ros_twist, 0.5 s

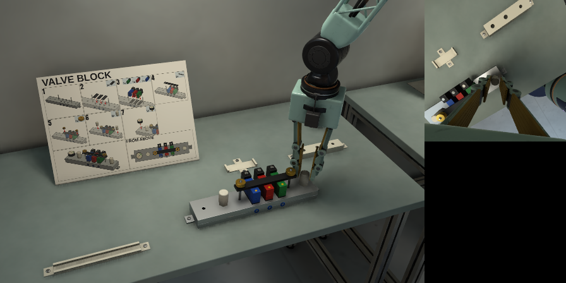R 371 -431 85, 0 1 -100, -76 66 0, 29. Camera 928 338 823, -28 -76 -58, -94 34 1

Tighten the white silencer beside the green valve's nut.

twist: {linear: {x: 0.000, y: 0.001, z: 0.000}, angular: {x: 0.00, y: 0.00, z: 0.24}}
gripper: {position: 0.000}
